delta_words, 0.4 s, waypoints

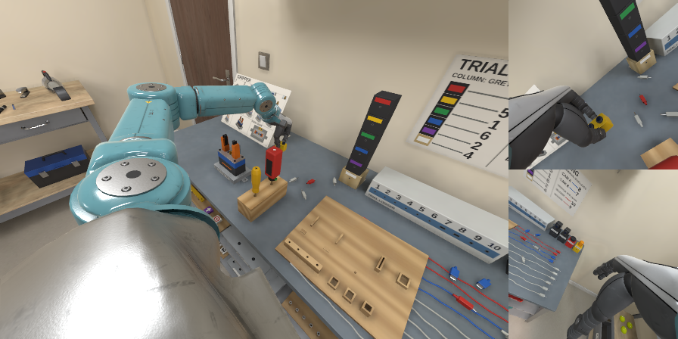R 501 178 -319, 0 100 0, 87 0 49, 96, tips 15 -12 123, 21 106 124, 4 106 125. L 101 403 627, 0 100 0, -67 0 -75, 8, tips 15 -30 125, 15 -62 126, 7 -45 63. Base. Head 61 40. Camera 583, 0 65 76, 100 0 0

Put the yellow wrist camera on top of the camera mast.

R right 0t500500500 L left 145 up 11 away 65 cw 6 close 8t501486496i502514496m500501501
